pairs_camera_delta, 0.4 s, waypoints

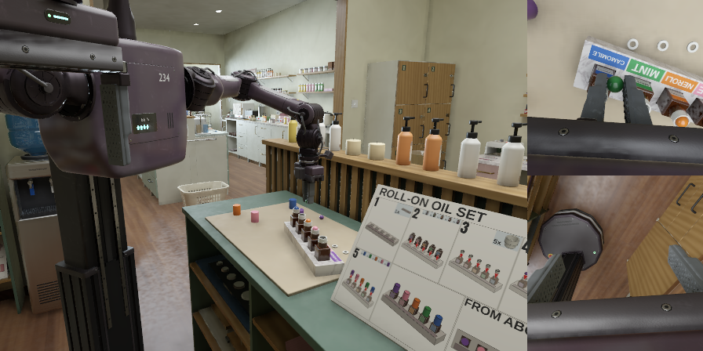R -165 -9 272, 1 97 23, -43 21 -88, 110. L 151 80 1149, 2 97 23, 44 20 -87, 17. Base. Camera 478, -1 -97 -23

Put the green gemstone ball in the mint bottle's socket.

R: position x=+0 y=+0 z=-1 rotation rx=+0.0 ry=+0.0 rz=-0.1 | L: position x=-27 y=+13 z=-56 rotation rx=-0.2 ry=+0.0 rz=+0.2 grip=-6 | base forward=+0 left=+0 turn_left=+0.0
